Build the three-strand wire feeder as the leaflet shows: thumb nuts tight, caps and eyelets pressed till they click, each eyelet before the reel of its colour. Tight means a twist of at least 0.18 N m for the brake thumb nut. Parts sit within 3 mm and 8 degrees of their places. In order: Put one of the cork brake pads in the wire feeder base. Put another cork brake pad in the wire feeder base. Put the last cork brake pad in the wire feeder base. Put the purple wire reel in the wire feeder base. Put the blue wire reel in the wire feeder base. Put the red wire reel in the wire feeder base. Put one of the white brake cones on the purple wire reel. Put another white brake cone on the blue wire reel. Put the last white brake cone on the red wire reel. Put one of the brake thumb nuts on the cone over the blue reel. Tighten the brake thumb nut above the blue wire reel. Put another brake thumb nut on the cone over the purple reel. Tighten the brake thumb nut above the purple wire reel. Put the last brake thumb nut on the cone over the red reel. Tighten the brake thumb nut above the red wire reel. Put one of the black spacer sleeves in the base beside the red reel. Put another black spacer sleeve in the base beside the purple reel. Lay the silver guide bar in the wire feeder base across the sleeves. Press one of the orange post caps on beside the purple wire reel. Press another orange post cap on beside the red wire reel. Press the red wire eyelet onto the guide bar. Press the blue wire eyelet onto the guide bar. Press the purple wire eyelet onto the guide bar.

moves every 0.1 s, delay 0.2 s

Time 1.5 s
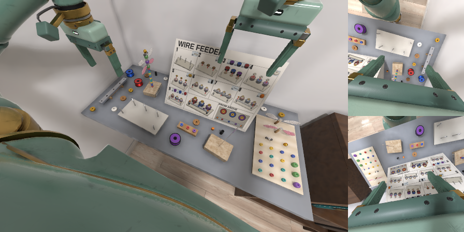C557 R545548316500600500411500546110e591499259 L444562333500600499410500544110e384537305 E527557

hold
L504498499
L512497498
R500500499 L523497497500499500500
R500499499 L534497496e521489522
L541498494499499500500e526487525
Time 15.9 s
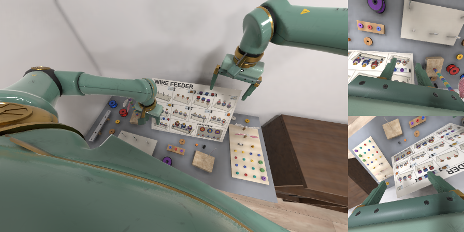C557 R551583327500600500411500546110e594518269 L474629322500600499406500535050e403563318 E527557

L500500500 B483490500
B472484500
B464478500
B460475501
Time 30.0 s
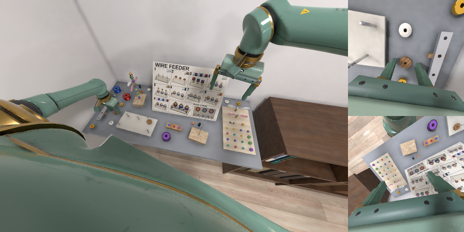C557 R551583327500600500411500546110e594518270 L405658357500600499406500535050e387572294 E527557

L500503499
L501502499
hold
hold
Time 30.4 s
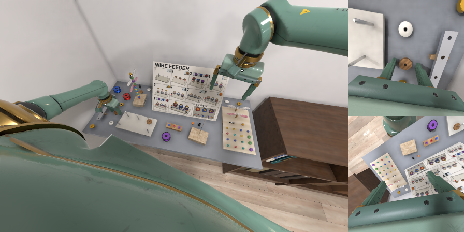C557 R551583327500600500411500546110e594518269 L405660357500600499406500535050e388574295 E527557

L500499500500500500460
L500499500500500500460
L500499500500500500460
L500500499500500500490
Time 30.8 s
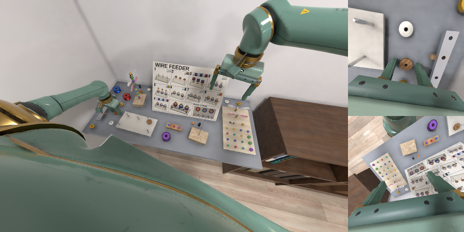C557 R551583327500600500411500546110e594518269 L406661357500600499406500535035e388575295 E527557

L500499499500500500490
L500493499500500500490
L501486499
L504481496500501500500
L509480494499502500500
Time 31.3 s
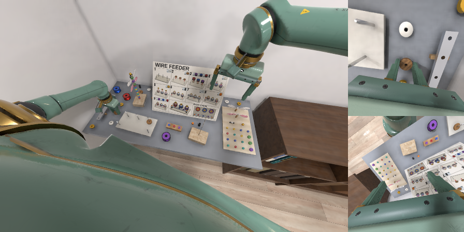C557 R551583327500600500411500546110e594518269 L406659357500600500406500535033e388574294 E527557

L517483491499502500500
L524486491499503501500
L527482495
L526477501499501500500
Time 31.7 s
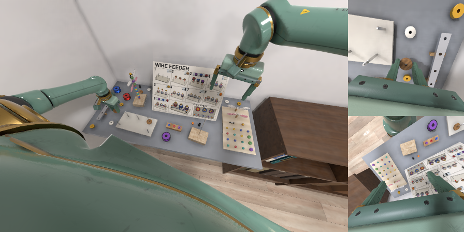C557 R551583327500600500411500546110e595518269 L410652355500600499407500537033e384567295 E527557

L524478499499500499500
L521482494500498499500
L518489488501497499500
L515496485
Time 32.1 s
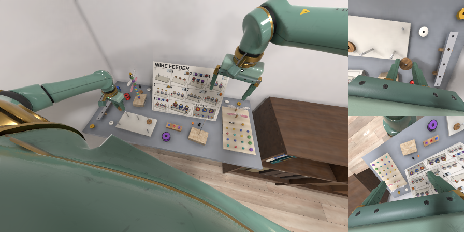C557 R551583327500600500411500546110e594518269 L421643353499600498408500539033e384565297 E527557

L510502488500498499500e499502497
L504505493e500506496
L501504497
hold
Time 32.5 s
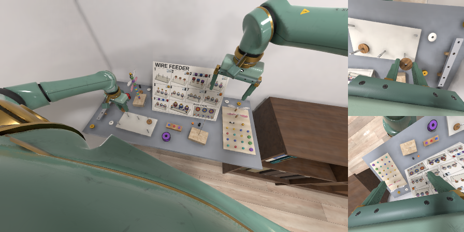C557 R551583327500600500411500546110e594518270 L427641348500600499406500535033e383563297 E527557

hold
hold
L501500500
L501501499
L501502499
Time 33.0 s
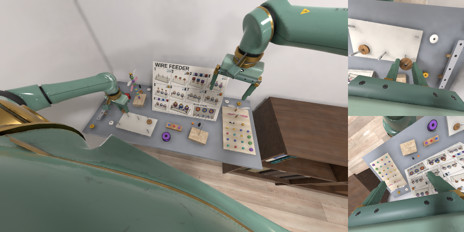C557 R551583327500600500411500546110e594518269 L428642348500600499406501535033e383564296 E527557

L501503500
L500502500
L500502499
hold
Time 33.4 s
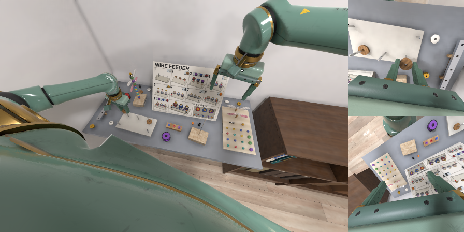C557 R551583327500600500411500546110e594518269 L428643348500600499406501535033e384565296 E527557

hold
hold
L499505500
L499512500
L499520499
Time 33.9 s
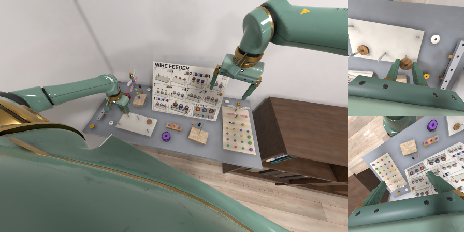C557 R551583327500600500411500546110e594518269 L428644347500600499406501535033e384565296 E527557

L500525499
L499525499
L499520499
L500512499
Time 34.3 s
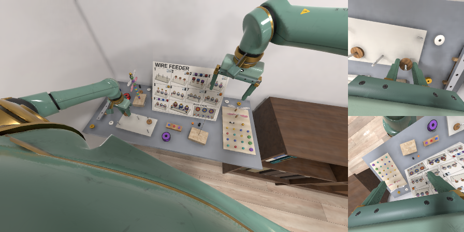C557 R551583327500600500411500546110e594518269 L428652347501600499406501535033e386571294 E527557

L500506500501500501514
L500502500500500501512
L500499500500500500500
hold
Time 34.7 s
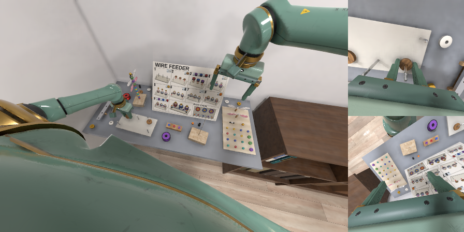C557 R551583327500600500411500546110e594518269 L428658347500600500406500535034e388576294 E527557

hold
hold
L500490499500501500500
L500479498500503500500
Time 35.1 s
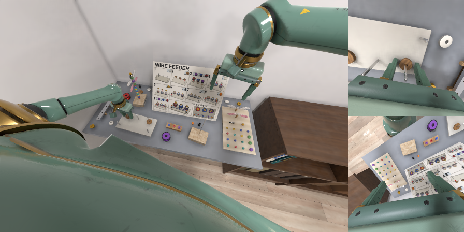C557 R551583327500600500411500546110e594518269 L428658348500600500406500535044e388576294 E527557

L503468497500508500500
L508461495500513500500
L515464491499514500500
L523472488499514500500
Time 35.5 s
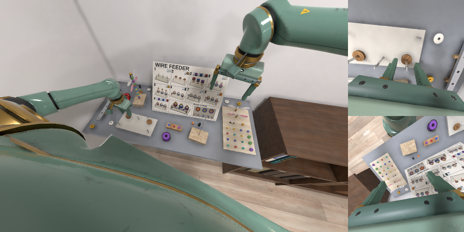C557 R551583327500600500411500546110e595518269 L429647347500600500410500543044e385569295 E527557

L532480484499515500500
L540486479500516500500
L545489476500516500500e515524505
L547490475500516500500e520528507
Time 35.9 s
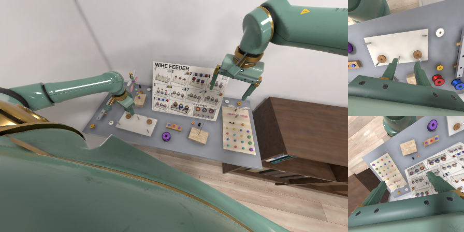C557 R551583327500600500411500546110e594518269 L440636341499600500421500562044e384564298 E527557

L547490476499516500500e524527511
L545491477499516500500e527525513
L539491480500514500500e526520512
L532492483500511499500
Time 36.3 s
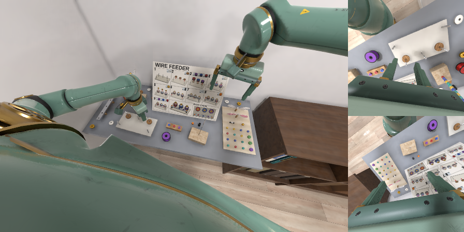C557 R551583327500600500411500546110e594518270 L460632330499600500439500579044e393574301 E527557

L523494488500508499500
L515496492499505500500
L507498496
hold
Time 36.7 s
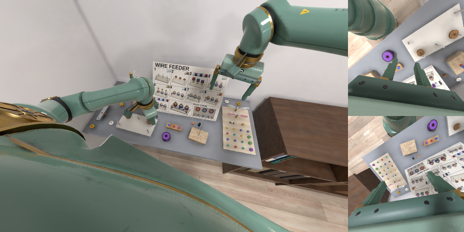C557 R551583327500600500411500546110e594518270 L472629324500600500451500587044e402581306 E527557

hold
B500501499
B503507490
B509518473
B516529457
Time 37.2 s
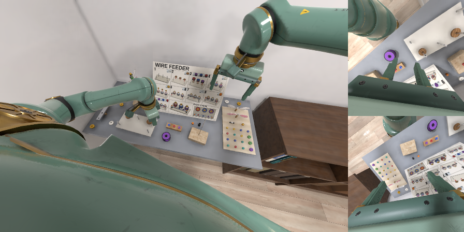C557 R551583327500600500411500546110e594518270 L473629323499600499452500588044e404582307 E527557

B520538445
B522541441
B521539443
B518532452
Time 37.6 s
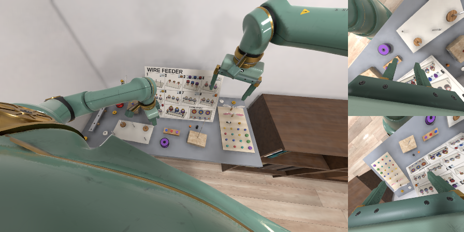C557 R551583327500600500411500546110e594518269 L473629323499600499452500588044e404582307 E527557

B512522467
B505511485
L501498497501500500500
hold
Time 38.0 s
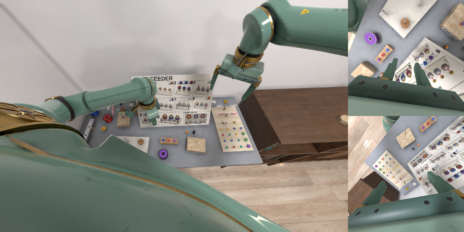C558 R551583327500600500411500546110e595518269 L473629323499600499452501588044e404582306 E527557

hold
hold
hold
hold
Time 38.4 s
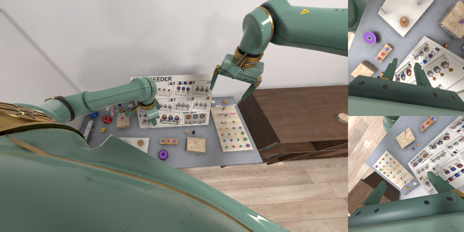C557 R551583327500600500411500546110e594518270 L473629323499600500452500588044e404582307 E527557

hold
hold
hold
L499490501500500500497
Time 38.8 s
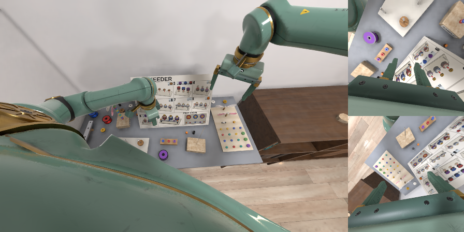C557 R551583327500600500411500546110e594518270 L473629323499600500452500588044e404582307 E527557

L499479503500501499500
L496469511501503498500
L492462520502505497500
L489459529502507496500e489477507
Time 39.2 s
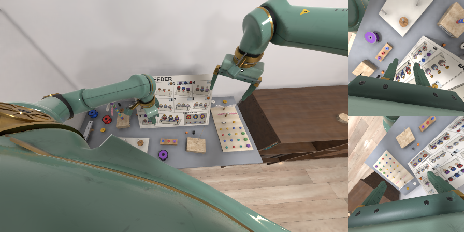C557 R551583327500600500411500546110e594518270 L473624324500600500453500588041e403579309 E527557

L487462535502508495500
L486465539502508494500
L484467540502509494500
L479470540502510494500
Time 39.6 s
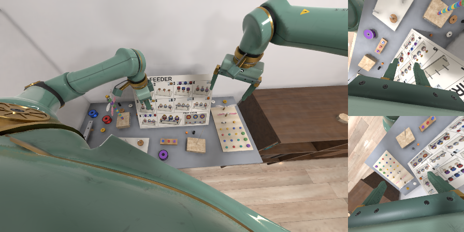C557 R551583327500600500411500546110e594518269 L469608336506600503462500592041e399569312 E527557

L474473537502510493500e491491496
L465478532502510493500e486492490
L458485526502510493500e482491485
L453492519502509494500e481493481
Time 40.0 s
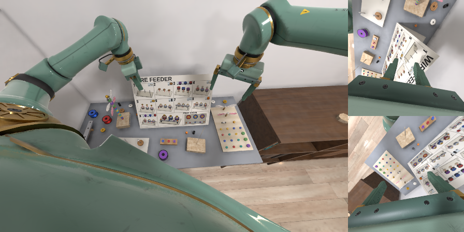C557 R551583327500600500411500546110e594518269 L460594353517599503476501597041e395563311 E527557

L450499512502508495500e482497479
L449506505501507496500e485504478
L449512501500506497500e490512479
L450519500500506497500
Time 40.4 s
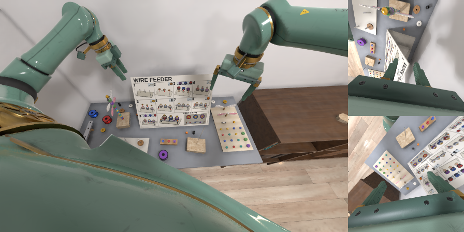C557 R551583327500600500411500546110e595519269 L440591362527596503489500599041e387560304 E527557

L452525500500505498500
L458532499500504499500
L465538499500503500500
L475545499e515529495
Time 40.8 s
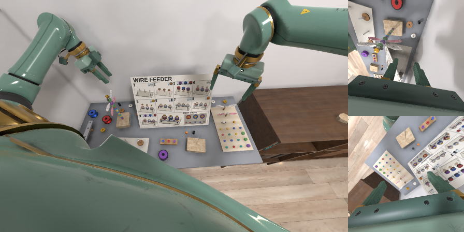C557 R551583327500600500411500546110e595518269 L418598363533594500498500600041e385567296 E527557

L484550499500501501500e520532497
L493553500500502501500e524532500
L501554500500504500500e526530503
L509553498500507497500e527526504
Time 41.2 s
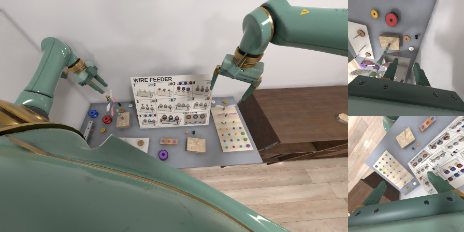C557 R551583327500600500411500546110e595518270 L407614363535594499501500600041e390579293 E527557

L514552495499509496500e526522505
L517545494499509495500
L517536495500509495500
L513525496500507497500
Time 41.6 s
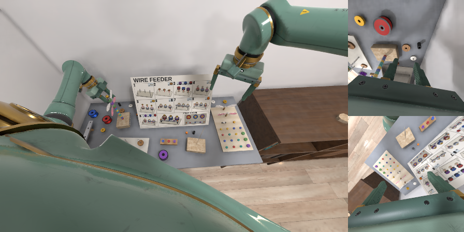C557 R551583327500600500411500546110e594518269 L408639362539592495511501599041e401590294 E527557

L509515497500504499500
L505506498500502499500
hold
hold
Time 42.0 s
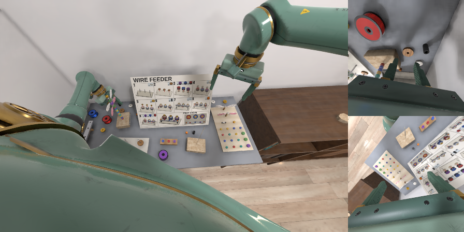C557 R551583327500600500411500546110e594518269 L414651361544589490521501598041e407593297 E527557

hold
L499505501
L499511502500500501500
L500514502
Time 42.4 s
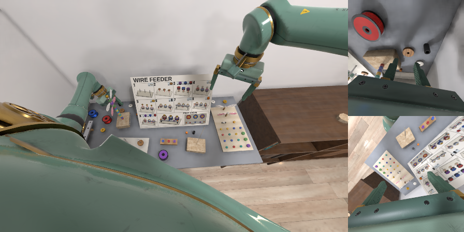C557 R551583327500600500411500546110e594518269 L414651361544589490522501598041e407593297 E527557

L500515502
L500513501
L500509500
L500505500
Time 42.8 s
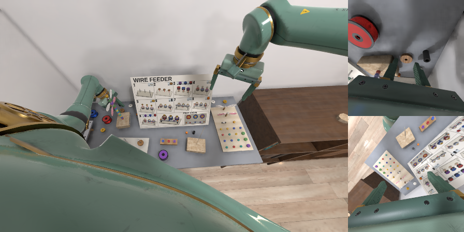C557 R551583327500600500411500546110e594518269 L414658362544589489522501598041e410593299 E527557

L500502500
hold
hold
hold
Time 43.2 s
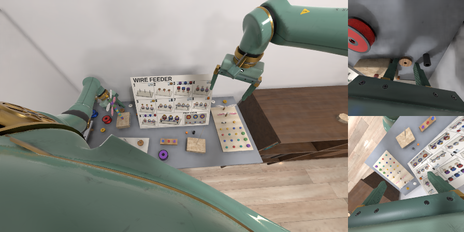C557 R551583327500600500411500546110e594518269 L414660362543589489522501598041e411592301 E527557

L500499500500500500460
hold
hold
hold
L499498500
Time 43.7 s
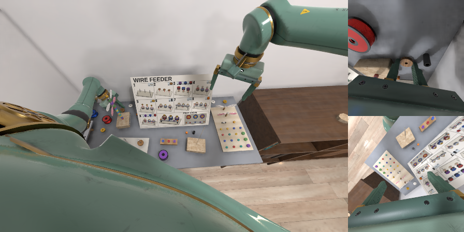C557 R551583327500600500411500546110e594518269 L414660362543589489522501598032e411592301 E527557

L498492500500498499500
L495482501500497498500
L490469502499494496500
L486459503499490493500
L485452503499487492500
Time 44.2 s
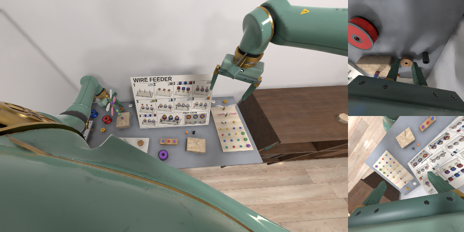C557 R551583327500600500411500546110e594518269 L413656362545589491519500598032e409592299 E527557

L486452502499488492500
L491468501499493494500
hold
hold
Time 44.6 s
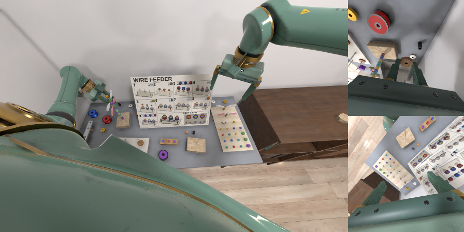C557 R551583327500600500411500546110e595518269 L407637363554584498503500600032e401588296 E527557

hold
L497476497500494496500e492498491
L495452495501488493500
L497443490501488493500
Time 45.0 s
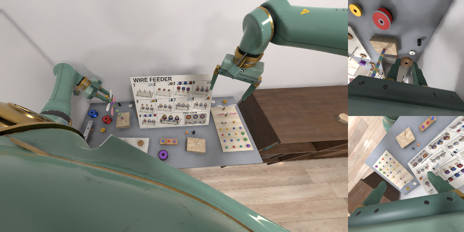C557 R551583327500600500411500546110e594518269 L406634363556583499501501600032e399587296 E527557

L502443487500489492500
L509447484500491492500
L516450481501492493500e486495475
L522451478501492494500e491499475
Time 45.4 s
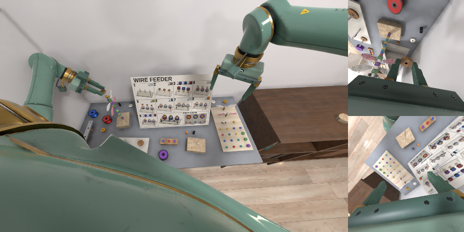C557 R551583327500600500411500546110e595518270 L405612360563577511483500599032e390583286 E527557

L527453478501492494500e493499478
L531459482501493494500e496501484
L535467488501492494500
L539479497502492494500
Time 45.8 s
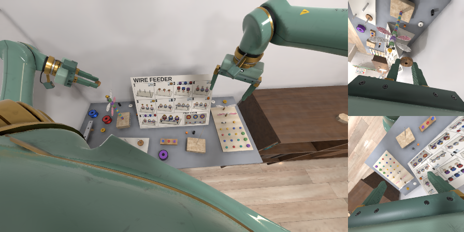C557 R551583327500600500411500546110e594518270 L412594353566572520472500596032e385582275 E527557

L542490505502493494500
L542498515502493494500
L540503524502493495500e521518518
L533507528502493496500e524518520
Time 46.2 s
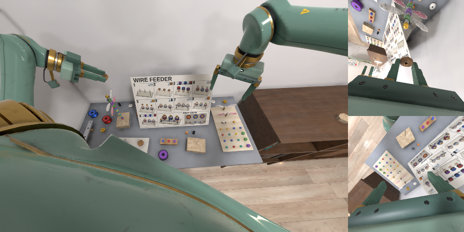C557 R551583327500600500411500546110e594518270 L430582350569566530460501591032e387586273 E527557

L525508528503493497500
L517507520503494497500
L512506511502495497500
L506503505501496498500
